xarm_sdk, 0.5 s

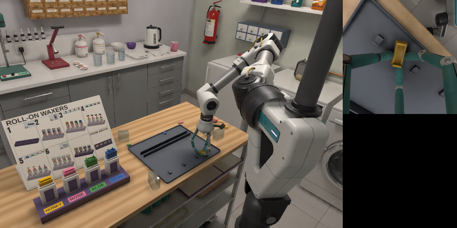R 80 -464 16, 0 0 -100, 68 73 0, 18, tips 0 -19 198, 12 7 198, -12 6 198. Base. Camera 395 517 811, -13 -86 -49, -99 11 6
arm.set_servo_cartesian([79.6, -464.0, 16.4, 179.8, -0.1, 136.9])
arm.set_gripper_position(88)
arm.move_thumb(0.0, -19.3, 198.2)
arm.move_index(11.7, 7.1, 198.3)
arm.move_middle(-12.3, 5.5, 198.1)
base.move(0.0, 0.0, 0.0)

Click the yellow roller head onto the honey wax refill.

arm.set_gripper_position(13)
arm.move_thumb(0.0, -11.5, 196.3)
arm.move_index(5.7, -0.9, 195.4)
arm.move_middle(-6.3, 1.5, 196.1)
